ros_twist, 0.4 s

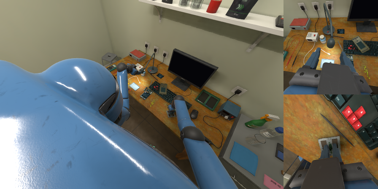R 549 126 23, -1 0 -100, 83 -56 0, 15. L 532 567 277, 76 15 -63, 0 -97 -24, 66. Camera 81 52 851, 41 41 -81, 71 -70 0

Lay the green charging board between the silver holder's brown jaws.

right_twist: {linear: {x: -0.001, y: -0.002, z: 0.018}, angular: {x: 0.01, y: -0.01, z: -0.03}}
right_gripper: {position: 0.024}
left_twist: {linear: {x: 0.000, y: 0.000, z: 0.000}, angular: {x: 0.00, y: 0.00, z: 0.00}}
left_gripper: {position: 0.066}
